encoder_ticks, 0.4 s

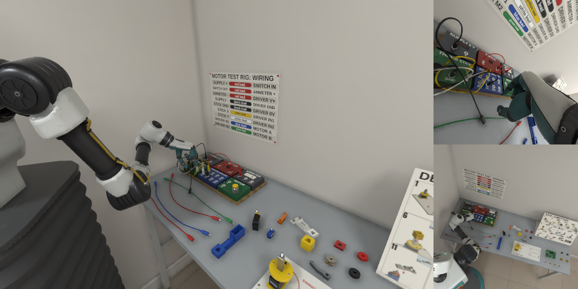R joints 6 17 95 -31 -101 70, 369 -456 130, -16 -18 -97, 15 -98 15, 18, tips 15 24 124, 15 70 125, 6 43 74, -10 40 66, -21 39 60. Torso joints 452. Base. Camera -463 -476 580, 91 -11 -41, -15 -99 -7
2121,2237,3127,1694,901,2848,18,15,24,124,15,70,125,6,43,74,-10,40,66,-21,39,60,452,0,0,2048

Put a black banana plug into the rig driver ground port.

2112,2186,3064,1652,819,2730,18,16,24,124,15,70,125,6,43,74,-10,40,66,-22,39,60,452,0,0,2048
